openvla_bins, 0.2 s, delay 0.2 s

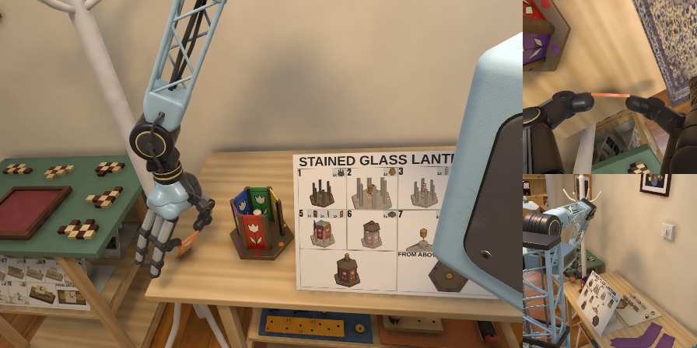R -173 148 826, 10 81 58, -67 48 -57, 41, tips 0 -33 158, 30 112 167, 0 31 160, -30 112 167. Camera 680, -13 -79 -60

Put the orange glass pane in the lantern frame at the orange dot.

125 125 129 128 128 128 44 128 128 128 128 128 128 128 128 128 128 128 128
